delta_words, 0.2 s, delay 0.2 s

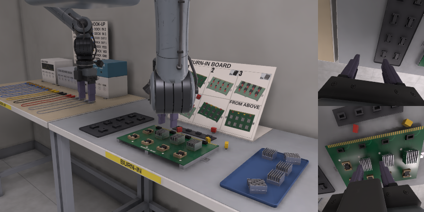R 35 325 967, 0 100 0, 73 0 -68, 46. L -300 280 1155, 0 100 0, 74 0 -68, 60. Base. Camera 403, 0 26 96, 100 -1 0

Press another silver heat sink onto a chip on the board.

R right 77 up 5 near 30 ccw 1 L right 0
